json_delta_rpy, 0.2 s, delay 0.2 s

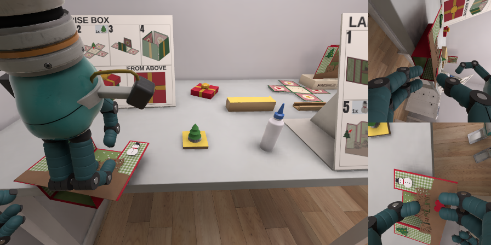R 384 2 87, 20 -7 -98, -90 37 -21, 24, tips 0 -21 129, 12 20 130, -12 20 130. L 382 140 48, 36 -90 -26, 10 -25 96, 20, tips 0 19 146, 12 -18 146, -12 -18 147. Base. Head -24 34. Camera 189 -36 258, 76 -34 -56, -41 -91 0

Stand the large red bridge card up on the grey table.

{"right": {"position": {"x": -0.7, "y": -4.0, "z": 2.9}, "rotation": {"roll": -0.6, "pitch": -1.3, "yaw": 1.7}}}
